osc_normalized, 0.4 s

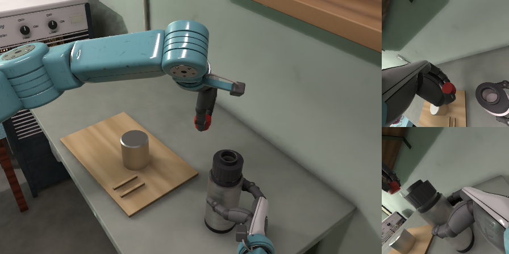R 622 47 104, 1 98 -17, 100 -1 1, 64, tips 15 9 124, 21 88 126, 4 88 125. L 627 135 250, 0 0 -100, -82 -57 0, 27, tips 16 -25 124, 21 -67 125, 4 -67 125. Camera 217 -274 673, 54 58 -61, 75 -65 4

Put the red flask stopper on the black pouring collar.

[0.000, 0.000, 0.000, 0.000, 0.000, 0.000, -0.04, 0.000, 0.000, 0.000, 0.000, 0.000, 0.000, 0.000, 0.000, 0.000, -0.011, -0.246, -0.004, -0.005, -0.005, 0.233, 0.75, 0.000, 0.000, 0.000, 0.000, 0.000, 0.000, 0.000, 0.000, 0.000]
